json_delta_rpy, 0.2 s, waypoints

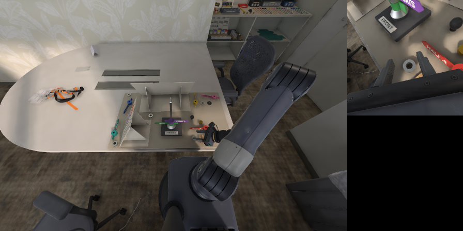R 329 -1 69, 34 69 -64, 90 -44 0, 51. Base. Head 0 56. Camera 12 153 778, 56 0 -83, 0 -100 0

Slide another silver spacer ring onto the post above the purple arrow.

{"arm": {"position": {"x": 0.2, "y": -0.1, "z": -4.5}, "grip": 0.47}, "base": {"forward": 0.0, "left": -0.1, "turn_left": 0.0}}
